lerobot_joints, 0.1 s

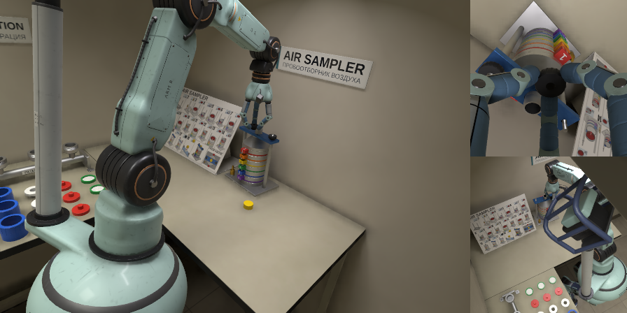R joints 11 8 94 2 68 -95, 442 -84 267, 0 0 -100, 12 99 0, 23, tips 0 -18 146, 18 10 146, -17 11 146. Torso joints 202. Base. Camera -434 -408 586, 82 36 -43, 44 -89 10
{"j1.pos": 11.1, "j2.pos": 7.6, "j3.pos": 93.9, "j4.pos": 2.0, "j5.pos": 68.1, "j6.pos": -94.7, "grip.pos": 16, "thumb_x.pos": 0.0, "thumb_y.pos": -17.9, "thumb_z.pos": 146.1, "index_x.pos": 18.4, "index_y.pos": 10.3, "index_z.pos": 145.8, "middle_x.pos": -16.9, "middle_y.pos": 10.5, "middle_z.pos": 145.9, "t1.pos": 201.5, "forward.pos": 0.0, "left.pos": 0.0, "turn_left.pos": 0.0}

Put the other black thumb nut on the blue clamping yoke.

{"j1.pos": 8.1, "j2.pos": 10.7, "j3.pos": 89.0, "j4.pos": 1.9, "j5.pos": 69.4, "j6.pos": -99.4, "grip.pos": 6, "thumb_x.pos": 0.0, "thumb_y.pos": -2.4, "thumb_z.pos": 138.8, "index_x.pos": -1.1, "index_y.pos": -0.8, "index_z.pos": 135.4, "middle_x.pos": 2.8, "middle_y.pos": -0.6, "middle_z.pos": 135.0, "t1.pos": 201.5, "forward.pos": -0.1, "left.pos": 0.0, "turn_left.pos": 0.0}
